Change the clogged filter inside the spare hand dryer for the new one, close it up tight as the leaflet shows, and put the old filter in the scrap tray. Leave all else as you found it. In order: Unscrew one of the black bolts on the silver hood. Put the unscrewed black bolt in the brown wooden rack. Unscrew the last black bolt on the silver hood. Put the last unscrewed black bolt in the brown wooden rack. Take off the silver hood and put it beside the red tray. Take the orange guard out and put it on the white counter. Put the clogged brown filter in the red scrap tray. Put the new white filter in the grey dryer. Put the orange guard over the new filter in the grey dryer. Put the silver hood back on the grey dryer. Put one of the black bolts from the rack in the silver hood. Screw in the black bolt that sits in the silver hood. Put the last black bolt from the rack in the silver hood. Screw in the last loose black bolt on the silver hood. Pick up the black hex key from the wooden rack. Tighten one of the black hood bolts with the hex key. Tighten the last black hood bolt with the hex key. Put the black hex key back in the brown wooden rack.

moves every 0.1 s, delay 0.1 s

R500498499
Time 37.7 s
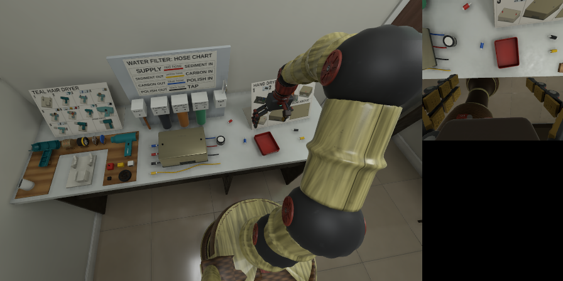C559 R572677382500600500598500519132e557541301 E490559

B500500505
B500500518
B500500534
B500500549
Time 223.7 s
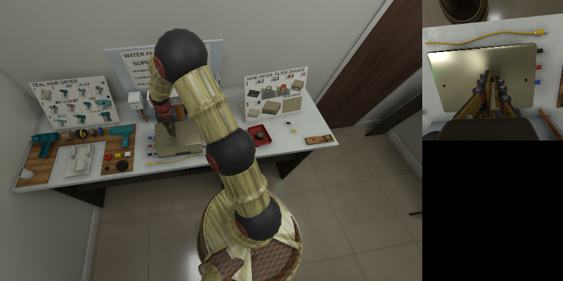C559 R446712390502600500402502481004e488560336 E468559

R467503499500480501500
R480503500500487501500
R491502501500493501500
R497500501
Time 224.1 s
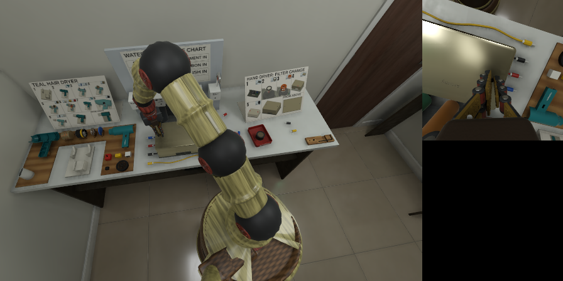C559 R431713389502600500413501451004e480566335 E468559

hold
hold
hold
hold
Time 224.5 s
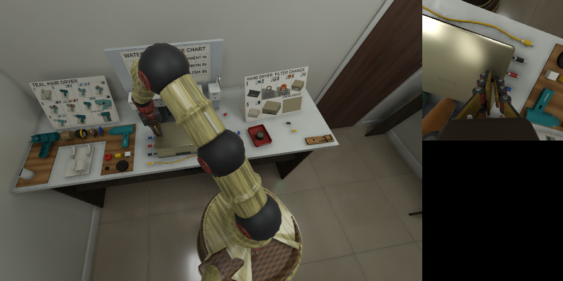C559 R429714389501600500414501449004e479567336 E468559

R503499499
hold
R503498500
hold
hold
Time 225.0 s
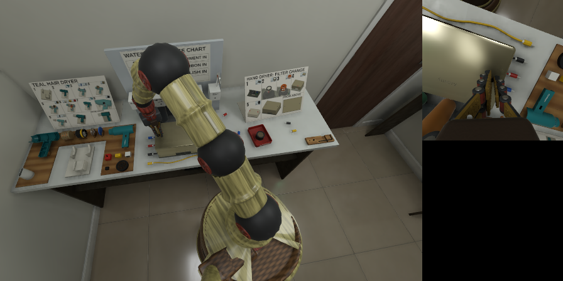C559 R430714389501600500414501449004e480567336 E468559

hold
R500499501
R498500503
R497502504
R497504503
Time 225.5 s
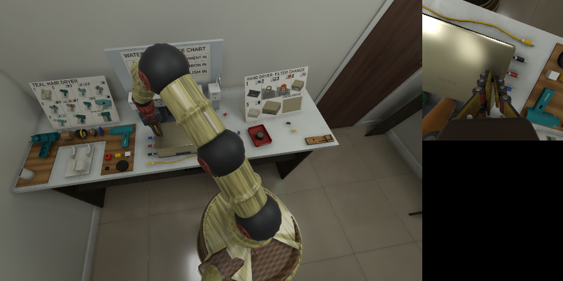C559 R429714390501600500414501449004e479567336 E468559

R498504502
R499503501
R501502501
R502502500
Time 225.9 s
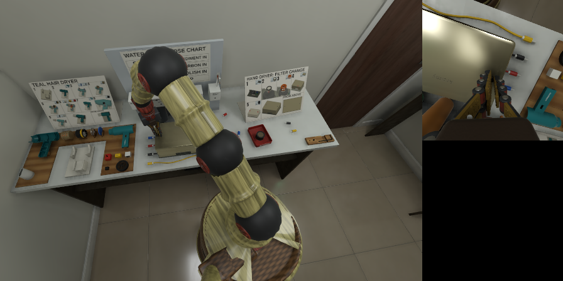C559 R428716391501600500414501449004e478570337 E468559

R502501500
R502501500
hold
hold
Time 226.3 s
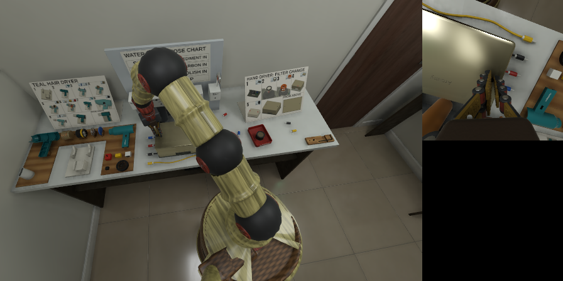C559 R428717392501600500414501449004e478570338 E468559

R502500501500523500500
R502500501500546500500
R503500501500555500500
R503500501500556500500
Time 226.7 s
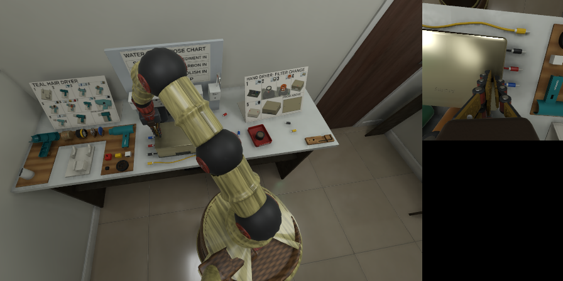C559 R427718392500600500402500480004e478571338 E468559

R503500501500557500500
R503500501501557500500
R503500501500556500500
R503500501500556500500
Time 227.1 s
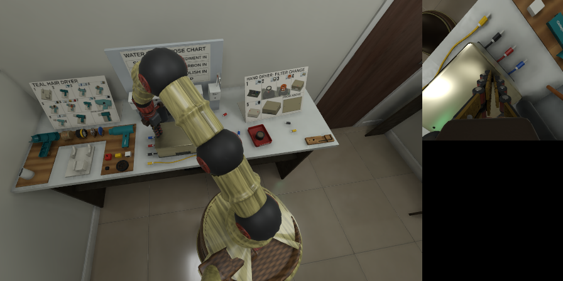C559 R428718392500600500419500559004e478571338 E468559

R503500501500557500500
R503500501500557500500
R503500501500557500500
R504500500500556500500
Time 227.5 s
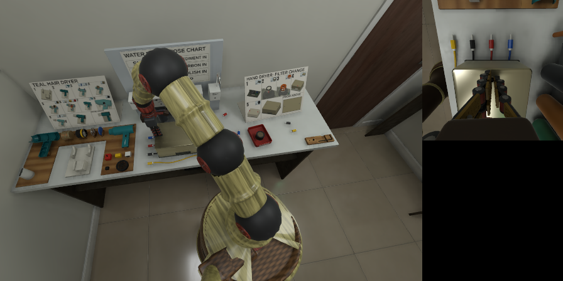C559 R428718392499600500490500599004e478571339 E468559

R503500500500556500500
R503500500500557500500
R503500500500557500500
R503500500500557500500
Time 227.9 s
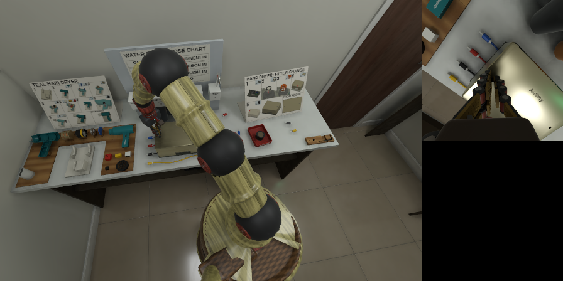C559 R428718392499600500567500574004e478571338 E468559

R503500500500556500500
R502500500500556500500
R502500500500557500500
R502500500500557500500
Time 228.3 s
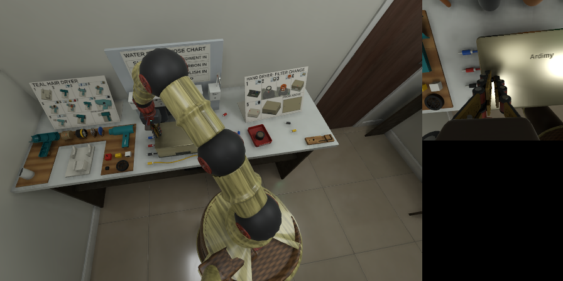C559 R428718392500600500600500501004e478571338 E468559

R502500500501557500500
R502500500501556500500
R502500500500556500500
R502500501500557500500
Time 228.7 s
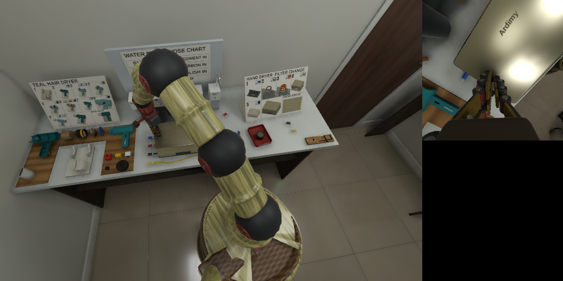C559 R428718392500600500567500426004e478571338 E468559

R502500501501557500500
R502500501501557500500
R502500501501556500500
R502499501501553500514
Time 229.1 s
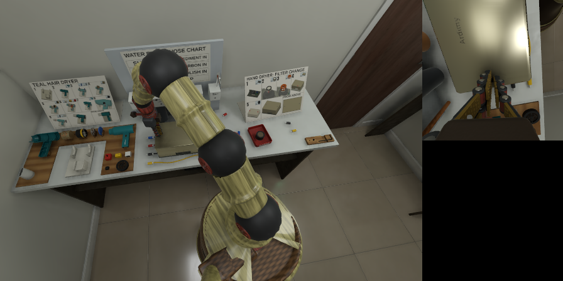C559 R428718392500600500490500400004e478571338 E468559

R502499501501534500500
hold
hold
hold
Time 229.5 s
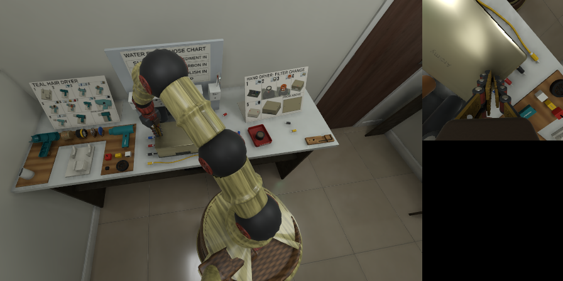C559 R428718392500600500443500418004e478571338 E468559

R502500500
hold
hold
R501500499500497500500
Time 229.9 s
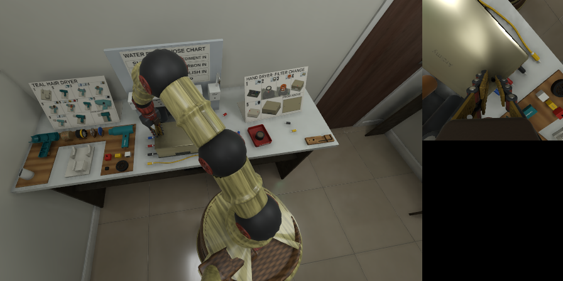C559 R427718392500600500443501418019e478571337 E468559

R502500499500477500500
R503500499500456500500
R503499498500446500500
R503498499500444500500
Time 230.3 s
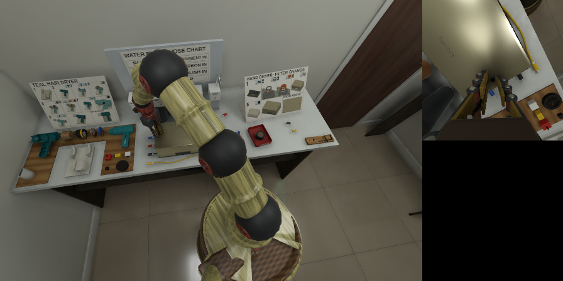C559 R428718392501600501464501407019e478571337 E468559

R503497499500444500500
R502498499500444500500
R502498500500444500500
R502499500500444500500
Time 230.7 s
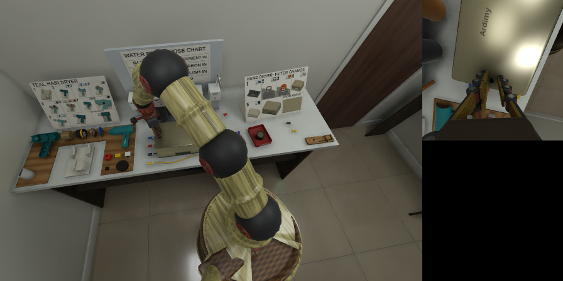C559 R428718391500600501545501410020e478571337 E468559

R502498501500444500500
R501498501500444500500
R501498501500445500500
R501499500500445500500
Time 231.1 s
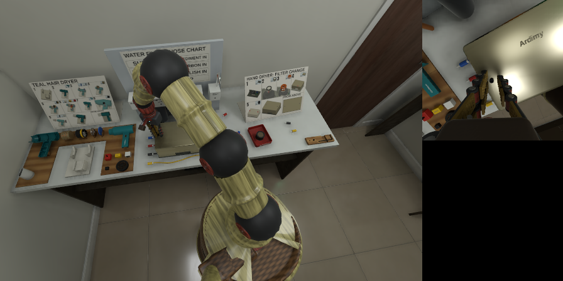C559 R428718391500600501599501484020e479571337 E468559

R501499500500444500500
R502499500500444500500
R502498500500444500500
R502498500500444500500
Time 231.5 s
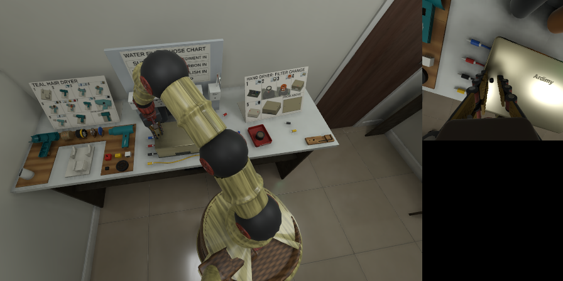C559 R428718392499600500579500562020e479572337 E468559

R501498500500444500500
R501499500500444500500
R500499500500444500500
R500498499500445500500
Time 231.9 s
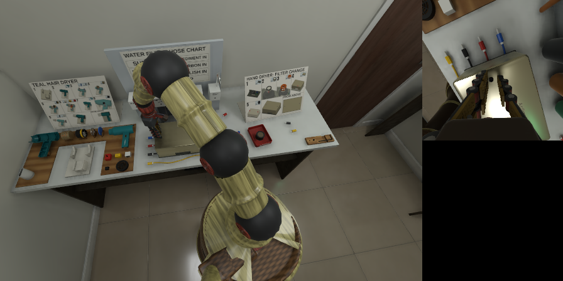C559 R428718392500600499506501600020e479572338 E468559

R500498499501445500500
R501498499501444500500
R501498498500444500500
R501498498500444500500
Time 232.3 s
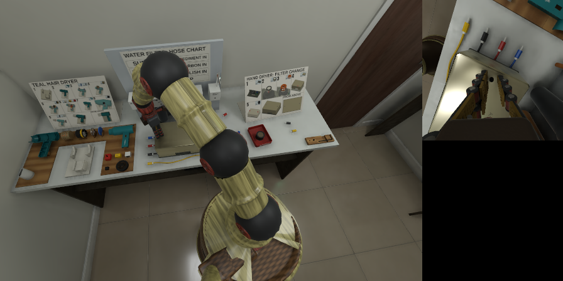C559 R428718392500600500439500579020e478572337 E468559

R501498499500444500500
R502498500500444500480
R502498499500444500500
R502498499500448500500
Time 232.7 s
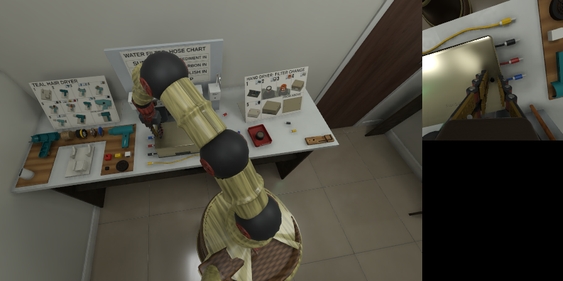C559 R428718392501600500400501497020e478572337 E468559

R501498499500468500500
R501498499500488500500
hold
hold
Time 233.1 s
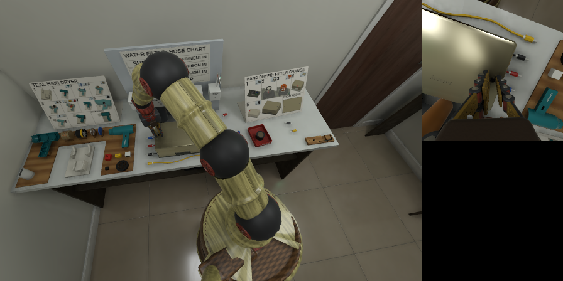C559 R428718391501600500414501449009e478572337 E468559

Re495501509
Re495501509
Re495501509
Re495501509
